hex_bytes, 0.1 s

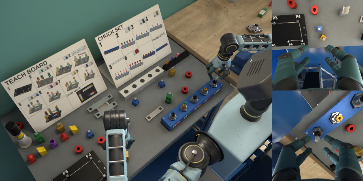R 411 1002 803, 0 100 0, -100 0 -3, 32, tips 18 -24 131, 19 24 131, -19 23 131, -19 -23 131. L -63 929 380, 0 100 0, 81 0 59, 44, tips 19 30 131, 19 -30 131, -19 -29 131, -19 30 131. Base. Camera 1119, 0 82 57, 100 0 0

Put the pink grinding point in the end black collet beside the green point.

7EB81277A80180380EB508008008008008008008008008008008008008008008008008008009B0800800800800800800800800800800800800800800800
